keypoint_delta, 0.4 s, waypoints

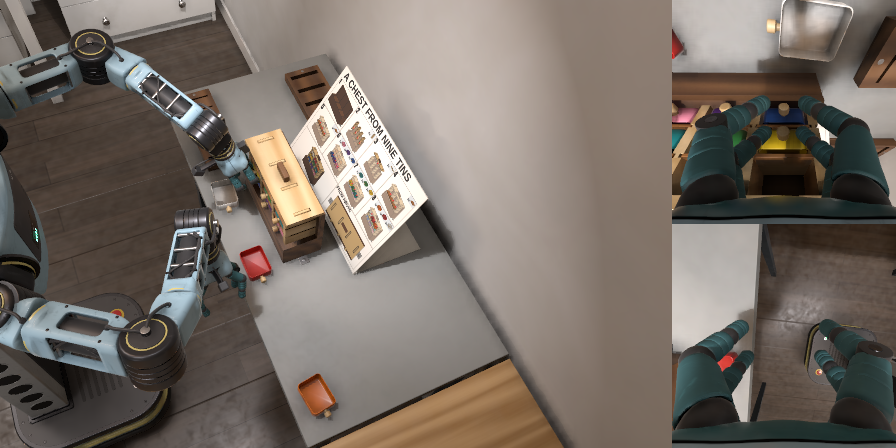R -153 1241 535, 17 95 -26, -85 0 -53, 69, tips 19 -42 131, 19 42 131, -19 42 131, -19 -42 131. L -121 1236 856, 31 94 14, -42 0 91, 27, tips 19 21 131, 19 -21 131, -19 -21 131, -19 21 131. Base. Camera 1352, 7 86 51, 100 -8 0

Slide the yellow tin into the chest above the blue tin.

R500500500504500502496500498t500500500i500500500m500500500r500500500 L487500494499499500499499500t500500500i500500501m500500500r500501501 B500500500
